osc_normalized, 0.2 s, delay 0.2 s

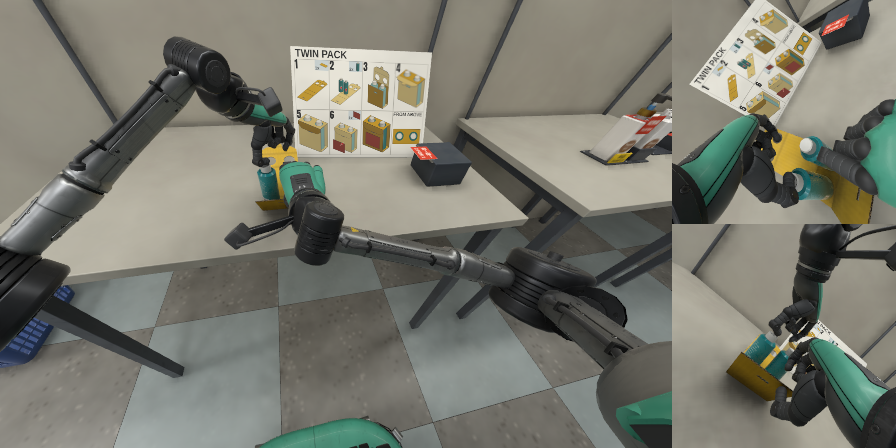R 580 -18 71, 61 1 -79, 79 9 61, 15, tips 17 26 107, 17 68 108, 6 43 75, -10 40 66, -21 40 59. L 665 11 111, 9 1 -100, -77 64 -6, 32, tips 14 -14 109, 15 -80 110, 6 -43 75, -10 -40 66, -22 -39 60. Base. Head -12 32. Camera 192 -18 375, 68 -17 -72, -19 -98 5

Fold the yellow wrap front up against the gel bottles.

[0.083, 0.001, 0.048, 0.005, -0.091, 0.000, 0.71, 0.000, 0.000, 0.000, 0.000, 0.000, 0.000, 0.000, 0.000, 0.000, 0.000, 0.000, 0.000, 0.000, 0.000, 0.000, 0.000, 0.000, 0.000, 0.000, 0.000, 0.000, 0.27, 0.007, 0.003, 0.005, 0.000, 0.000, 0.000, 0.000, 0.000, 0.000, 0.000, 0.000, 0.000, 0.000, 0.000, 0.000, 0.000, 0.000, 0.000, 0.000, 0.000]
